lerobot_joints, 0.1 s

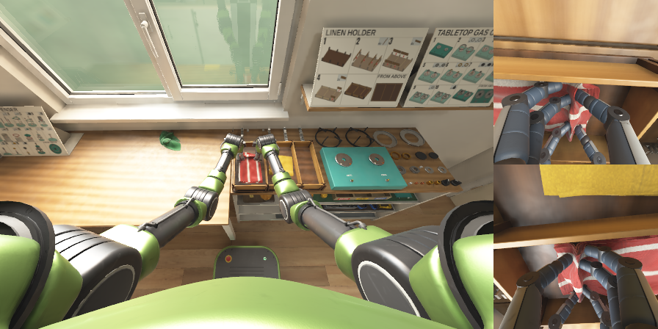R joints -13 27 60 -3 -47 -163, 682 -64 811, 0 14 -99, -100 -1 0, 12, tips 0 -13 145, 12 21 146, -12 11 147. L joints -17 29 57 -5 -46 -160, 683 29 811, 0 -14 -99, 100 -3 0, 8, tips 0 5 143, 12 -28 145, -12 -12 148. Torso joints 660. Base. Head 0 58. Camera 101 0 1651, 53 0 -85, 0 -100 0
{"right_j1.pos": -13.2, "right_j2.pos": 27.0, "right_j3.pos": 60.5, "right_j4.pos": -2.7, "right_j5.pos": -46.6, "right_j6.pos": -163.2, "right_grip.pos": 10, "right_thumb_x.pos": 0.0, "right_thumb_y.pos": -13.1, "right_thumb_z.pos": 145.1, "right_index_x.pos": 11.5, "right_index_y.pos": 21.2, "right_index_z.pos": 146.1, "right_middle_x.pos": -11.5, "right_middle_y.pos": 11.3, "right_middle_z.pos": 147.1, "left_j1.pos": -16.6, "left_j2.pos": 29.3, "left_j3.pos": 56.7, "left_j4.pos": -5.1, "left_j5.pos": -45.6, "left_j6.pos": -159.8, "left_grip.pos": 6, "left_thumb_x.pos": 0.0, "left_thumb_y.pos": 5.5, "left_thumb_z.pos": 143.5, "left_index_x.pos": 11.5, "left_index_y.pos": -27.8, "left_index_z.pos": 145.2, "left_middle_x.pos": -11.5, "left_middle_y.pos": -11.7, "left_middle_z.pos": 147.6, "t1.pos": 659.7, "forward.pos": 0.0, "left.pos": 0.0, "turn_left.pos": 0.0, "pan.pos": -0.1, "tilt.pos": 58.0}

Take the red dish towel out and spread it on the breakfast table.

{"right_j1.pos": -13.1, "right_j2.pos": 27.1, "right_j3.pos": 59.7, "right_j4.pos": -2.7, "right_j5.pos": -45.9, "right_j6.pos": -163.2, "right_grip.pos": 0, "right_thumb_x.pos": 0.0, "right_thumb_y.pos": -2.6, "right_thumb_z.pos": 140.7, "right_index_x.pos": 11.5, "right_index_y.pos": 13.3, "right_index_z.pos": 143.8, "right_middle_x.pos": -11.5, "right_middle_y.pos": 1.8, "right_middle_z.pos": 143.2, "left_j1.pos": -16.5, "left_j2.pos": 29.3, "left_j3.pos": 56.1, "left_j4.pos": -5.1, "left_j5.pos": -44.7, "left_j6.pos": -159.8, "left_grip.pos": 0, "left_thumb_x.pos": 0.0, "left_thumb_y.pos": -1.1, "left_thumb_z.pos": 140.6, "left_index_x.pos": 11.5, "left_index_y.pos": -22.6, "left_index_z.pos": 145.0, "left_middle_x.pos": -11.5, "left_middle_y.pos": -0.4, "left_middle_z.pos": 143.3, "t1.pos": 659.2, "forward.pos": 0.0, "left.pos": 0.0, "turn_left.pos": 0.0, "pan.pos": -0.1, "tilt.pos": 58.0}
